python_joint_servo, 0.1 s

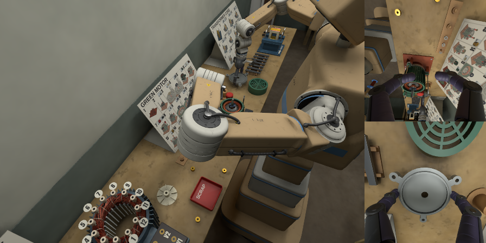R joints 96 42 -125 93 -59 2 51, 394 -350 35, 0 0 -100, 0 100 0, 105, tips 0 -62 146, 0 60 147. L joints 114 43 -108 125 -58 12 4, 345 173 202, 6 -34 -94, 98 17 0, 36, tips 0 27 130, 0 -26 130. Torso joints 543. Base. Camera 124 692 862, 38 -54 -76, -87 -48 -9
right.servo_j([1.682, 0.738, -2.174, 1.630, -1.028, 0.039, 0.884])
right.gripper.move(0.105)
right.move_thumb(0.000, -0.062, 0.146)
right.move_index(0.000, 0.060, 0.147)
left.servo_j([1.992, 0.751, -1.890, 2.173, -1.017, 0.207, 0.076])
left.gripper.move(0.036)
left.move_thumb(0.000, 0.027, 0.130)
left.move_index(0.000, -0.026, 0.130)
torso.move(0.543)
base.move(0.000, 0.000, 0.000)

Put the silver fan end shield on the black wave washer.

right.servo_j([1.715, 0.749, -2.163, 1.658, -1.062, 0.052, 0.896])
right.gripper.move(0.091)
right.move_thumb(0.000, -0.039, 0.147)
right.move_index(0.000, 0.025, 0.146)
